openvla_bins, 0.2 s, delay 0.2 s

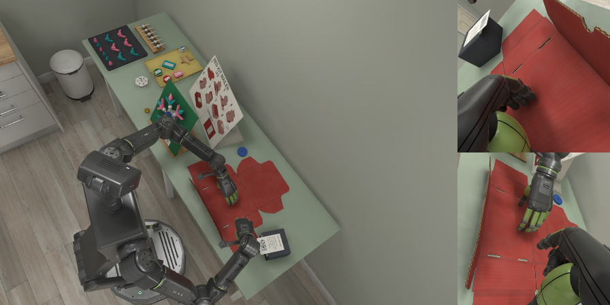R 42 354 1463, -8 46 89, -6 -89 45, 72, tips 15 -12 123, 15 106 124, 6 43 74, -10 40 66, -22 39 60. L -19 218 1676, -2 43 90, -49 -79 37, 80, tips 16 1 124, 21 -94 125, 4 -95 125, -12 -95 121, -27 -95 107. Base. Camera 2444, 10 -47 -88

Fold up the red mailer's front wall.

133 127 127 127 125 126 190 128 128 128 128 128 128 128 128 128 128 128 128 128 128 128 128 128 128 128 128 128 203 128 128 128 128 128 128 128 128 128 128 128 128 128 128 128 128 128 128
